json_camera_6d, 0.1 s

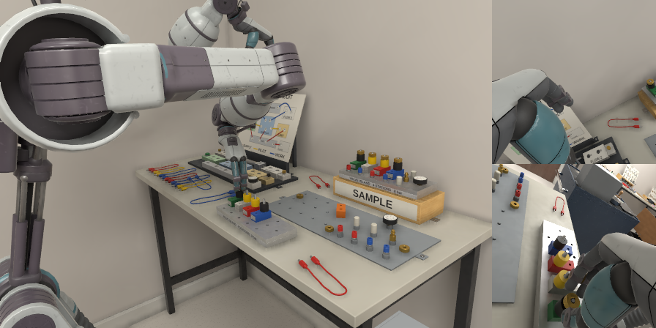R -24 67 1255, 6 97 23, 12 22 -97, 26, tips 21 35 153, 33 81 155, 9 81 154. L 53 -348 1307, 7 96 29, -78 23 -58, 119, tips 22 14 152, 30 -130 154, 6 -130 154. Camera 1372, -7 -96 -29
{"right": {"position": [-0.024, 0.067, 1.255], "rotation": [0.991, -0.084, 0.109, 0.125, 0.220, -0.968], "gripper": 0.026, "thumb": [0.021, 0.035, 0.153], "index": [0.033, 0.081, 0.155], "middle": [0.009, 0.081, 0.154]}, "left": {"position": [0.053, -0.348, 1.307], "rotation": [0.616, 0.185, -0.766, -0.785, 0.230, -0.576], "gripper": 0.119, "thumb": [0.022, 0.014, 0.152], "index": [0.030, -0.130, 0.154], "middle": [0.006, -0.130, 0.154]}}

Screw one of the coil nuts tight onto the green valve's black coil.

{"right": {"position": [-0.024, 0.067, 1.255], "rotation": [0.809, -0.218, 0.546, 0.579, 0.132, -0.805], "gripper": 0.026, "thumb": [0.021, 0.035, 0.153], "index": [0.033, 0.081, 0.155], "middle": [0.009, 0.081, 0.154]}, "left": {"position": [0.053, -0.348, 1.306], "rotation": [0.616, 0.185, -0.766, -0.785, 0.232, -0.575], "gripper": 0.119, "thumb": [0.022, 0.014, 0.152], "index": [0.030, -0.130, 0.154], "middle": [0.006, -0.130, 0.154]}}
